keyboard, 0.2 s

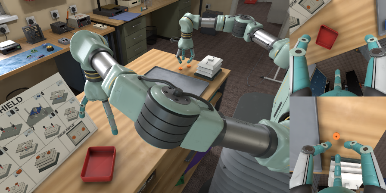R 222 582 1081, 0 100 1, 87 0 49, 39, tips 0 -27 147, 24 13 147, -24 14 147. L -150 435 455, 0 100 0, 54 0 84, 142, tips 0 82 147, 71 -41 147, -71 -41 147. Base. Camera 655, -3 62 78, 100 5 0

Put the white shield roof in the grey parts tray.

R> d28 r28 s9 e14
